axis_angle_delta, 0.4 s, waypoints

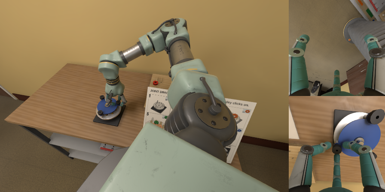R 413 -356 102, 0 0 -100, 100 -9 0, 34, tips 0 -25 146, 22 13 146, -22 13 147. L 346 292 384, 0 0 -100, 0 -100 0, 142, tips 0 82 147, 71 -41 147, -71 -41 147. Base. Head -58 48. Camera 67 -67 628, 35 -57 -74, -85 -53 0

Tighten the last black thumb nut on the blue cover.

right position: 0.0 -0.1 0.1; rotation: 0.01 0.04 -1.00 2.1; gripper: 2.0; thumb: 0.0 0.8 0.1; index: -0.6 -0.4 0.0; middle: 0.7 -0.4 0.0
left position: 0.0 0.0 0.0; rotation: -0.31 -0.93 0.18 0.1
base: 0.0 0.0 0.1
head: 0.1 0.0
